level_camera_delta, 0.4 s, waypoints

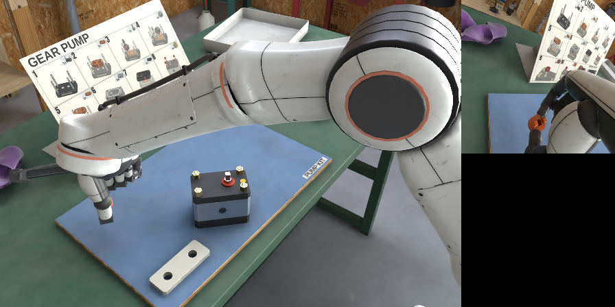R -245 642 607, -1 100 0, -20 0 98, 12, tips 25 42 154, 25 88 156, 9 64 90, -14 60 80, -31 59 73. Base. Camera 708, 0 64 77, 100 0 0

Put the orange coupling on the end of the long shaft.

R564453506499524500488t501507498i501493497m500501499r499501500l501500500 B500500500
